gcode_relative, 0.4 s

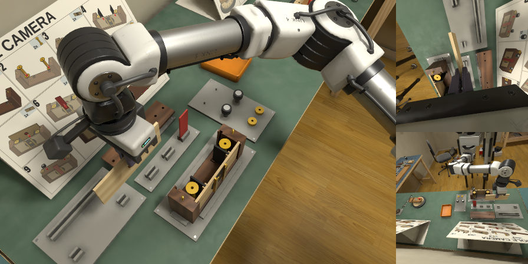R 651 367 159, 1 1 -100, 94 34 1, 4. Camera 381 416 636, 43 -31 -85, -58 -81 1

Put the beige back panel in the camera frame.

G91 G1 X-24.9 Y-75.8 Z-0.4 A0.0 B0.0 C0.0 S0.0
